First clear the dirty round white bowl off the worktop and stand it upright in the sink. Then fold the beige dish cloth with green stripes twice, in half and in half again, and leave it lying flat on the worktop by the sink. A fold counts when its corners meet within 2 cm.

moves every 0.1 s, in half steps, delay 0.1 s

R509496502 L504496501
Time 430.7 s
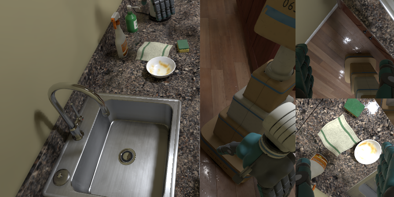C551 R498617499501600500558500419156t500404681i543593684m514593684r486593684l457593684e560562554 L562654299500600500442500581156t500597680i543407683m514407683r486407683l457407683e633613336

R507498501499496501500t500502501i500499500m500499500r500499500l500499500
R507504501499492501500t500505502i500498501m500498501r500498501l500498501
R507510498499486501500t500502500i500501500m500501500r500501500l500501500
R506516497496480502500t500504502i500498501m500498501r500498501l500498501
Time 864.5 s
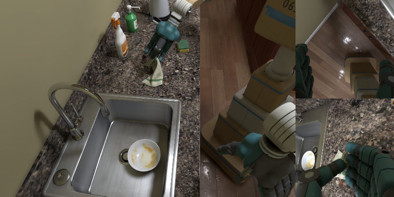C551 R495665462444576467509546588000t500489676i543513682m514513682r486513682l457513682e583623550 L563654299500600500442500581156t500597680i543407683m514407683r486407683l457407683e633614336

R520512516498504493500
R516506512500502494500
hold
hold
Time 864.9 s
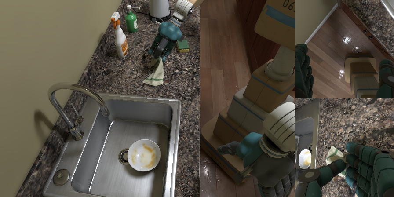C551 R499669466447579467515546588000t500489676i543513682m514513682r486513682l457513682e585620553 L563654300500600500442500581156t500597680i543407683m514407683r486407683l457407683e633614336

R503496500
hold
hold
R504496501500502500500 L500496508502502504500
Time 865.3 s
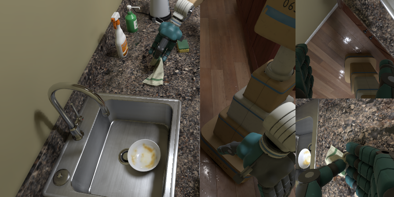C551 R499669467448579468515546588000t500489676i543513682m514513682r486513682l457513682e585620554 L563654299500600500442500581156t500597680i543407683m514407683r486407683l457407683e633614336

L495494520503506508500
L491492530503510514500
L485492537505514518500
L481490547507516522500
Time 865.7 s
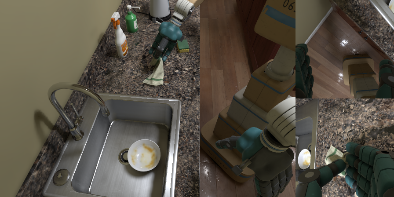C551 R499669467448579468516546587000t500489676i543513682m514513682r486513682l457513682e585620554 L561653304493600502447494584156t500597680i543407683m514407683r486407683l457407683e634617337

L479488552508518527500
L480490555508518527500
L480494555509518525500
L477494555508520527500
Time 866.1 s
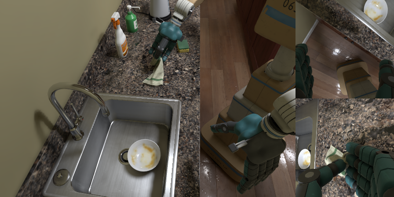C551 R499669467448579468516546587000t500489676i543513682m514513682r486513682l457513682e585620553 L555651316475596509461481590156t500597680i543407683m514407683r486407683l457407683e639624340

L477494555508520527500
L477494555509518525500
L475496553509518525500
L475498553510518528500
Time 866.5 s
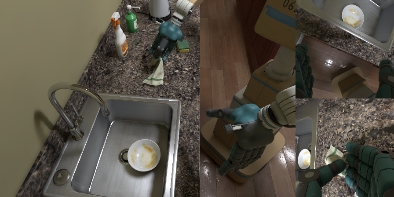C551 R499669467448579468516546587000t500489676i543513682m514513682r486513682l457513682e585620553 L549650328459589519479470593156t500597680i543407683m514407683r486407683l457407683e642630345

L477498552510518528500
L477496552508518527500
L474498552508518527500
L475500553508520527500
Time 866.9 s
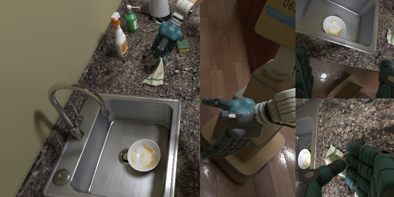C551 R499669467448579468516546587000t500489676i543513682m514513682r486513682l457513682e585620553 L543650340446578531499462593156t500597680i543407683m514407683r486407683l457407683e646636350

L478502553508520527500
L478502553508518527500
L481502553508518527500
L481504553508518527500
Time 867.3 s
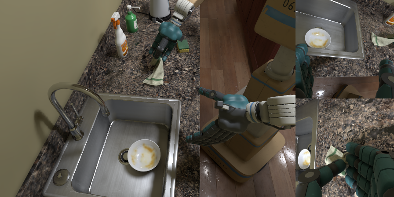C551 R499669467448579468516546587000t500489676i543513682m514513682r486513682l457513682e585621553 L537651352438565544520459589156t500597680i543407683m514407683r486407683l457407683e647640356

L478508553508518527500
L472512553508518527500
L472516553508518527500
L474516555508518527500
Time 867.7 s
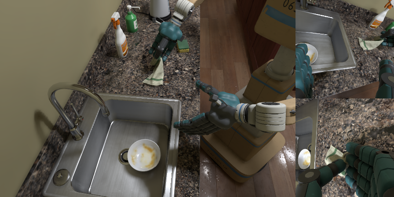C551 R499669467447579468516546587000t500489676i543513682m514513682r486513682l457513682e585621553 L531653364434549557541460582156t500597680i543407683m514407683r486407683l457407683e647642362

L475516556508518527500
L474516555508518527500
L472520551507518525500
L472524551508518524500
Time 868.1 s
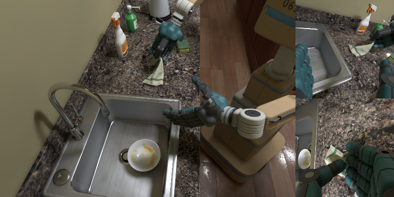C551 R499669467447579468516546587000t500489676i543513682m514513682r486513682l457513682e585621553 L524657377434531569560466573156t500597680i543407683m514407683r486407683l457407683e644642366

L472526553508518524500
L476524549507516522500
L480518542505514521500
L486512530503510514500
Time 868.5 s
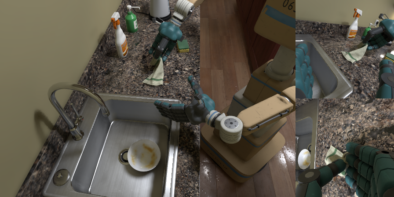C551 R499669467447579468516546587000t500489676i543513682m514513682r486513682l457513682e585621553 L518663388440515579574474562156t500597680i543407683m514407683r486407683l457407683e635636367

L492506520500506508500
L498500511
L504496504500500500500
hold
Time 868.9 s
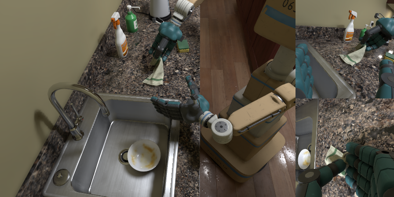C551 R499669467447579468516546587000t500489676i543513682m514513682r486513682l457513682e585621553 L515665392443511581578478558156t500597680i543407683m514407683r486407683l457407683e627628365

hold
R498490496500498503500
R494482489
R492474482502498504500
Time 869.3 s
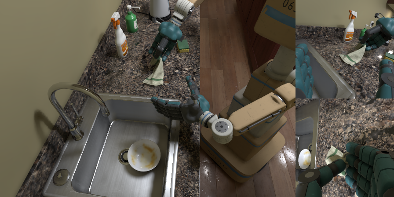C551 R499668466447578468514546588000t500489676i543513682m514513682r486513682l457513682e585621553 L515665392443511581578477558156t500597680i543407683m514407683r486407683l457407683e627628365

R489468476503498506500
R488464472503496508500
R485460469503496508500
R482456472503496508500
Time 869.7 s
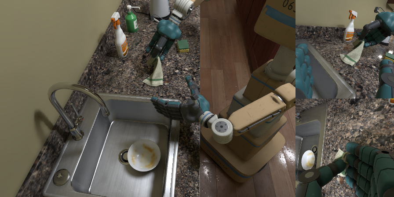C551 R495661460444576468510544589000t500489676i543513682m514513682r486513682l457513682e580623548 L515665392442511581578477558156t500597680i543407683m514407683r486407683l457407683e627628365

R479454473502496510500
R478456471502496510500
R477458468503496508500
R476460467503496508500
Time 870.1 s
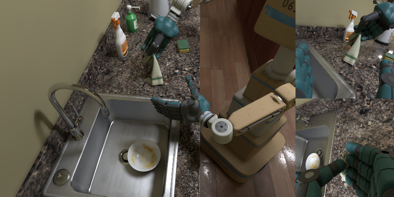C551 R490653455440574468505543590000t500489676i543513682m514513682r486513682l457513682e576624543 L515665392442511581578477558156t500597680i543407683m514407683r486407683l457407683e627628365

R476464470502498507500
R476464473500498506500
R475462474502498507500
R475462474
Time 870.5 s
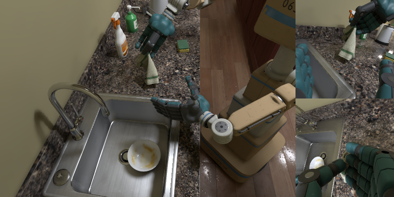C551 R484646448438571468501542591000t500489676i543513682m514513682r486513682l457513682e570627535 L515665392442511581578477558156t500597680i543407683m514407683r486407683l457407683e627628365

R476460473500498506500
R475462471502498507500
R472464471502500507500
R473470473502500504500
